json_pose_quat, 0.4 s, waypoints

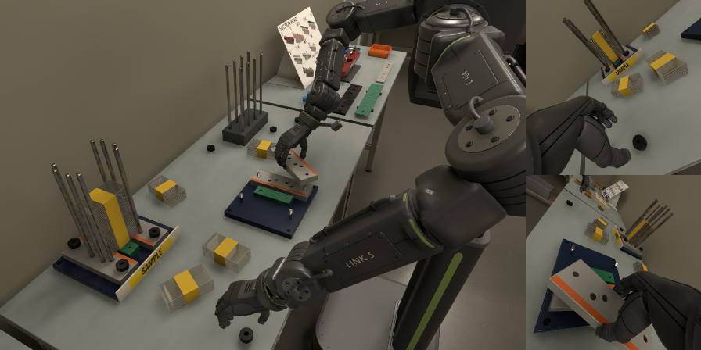R 377 73 87, 0 0 -100, 60 80 0, 45, tips 13 11 105, 18 68 105, 3 69 106, -10 68 102, -23 66 91. L 278 568 91, 0 0 -100, -99 -15 0, 44, tips 13 -11 104, 18 -67 105, 3 -67 105, -11 -68 102, -23 -70 92. Base. Camera 103 882 691, 33 -72 -61, -91 -42 1
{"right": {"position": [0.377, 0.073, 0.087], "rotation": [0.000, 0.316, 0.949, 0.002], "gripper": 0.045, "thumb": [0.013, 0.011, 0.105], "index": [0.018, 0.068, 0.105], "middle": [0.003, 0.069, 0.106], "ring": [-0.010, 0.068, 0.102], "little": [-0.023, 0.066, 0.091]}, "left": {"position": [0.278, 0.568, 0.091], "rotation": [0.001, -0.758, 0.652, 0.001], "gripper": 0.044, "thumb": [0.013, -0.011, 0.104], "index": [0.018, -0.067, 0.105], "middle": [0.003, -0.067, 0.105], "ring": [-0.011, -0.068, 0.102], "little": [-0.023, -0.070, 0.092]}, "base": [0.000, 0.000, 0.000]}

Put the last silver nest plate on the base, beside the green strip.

{"right": {"position": [0.391, 0.190, 0.091], "rotation": [0.000, 0.071, 0.997, 0.005], "gripper": 0.031, "thumb": [0.014, 0.047, 0.093], "index": [0.017, 0.047, 0.101], "middle": [0.003, 0.056, 0.103], "ring": [-0.011, 0.063, 0.102], "little": [-0.023, 0.065, 0.092]}, "left": {"little": [-0.023, -0.069, 0.092]}}
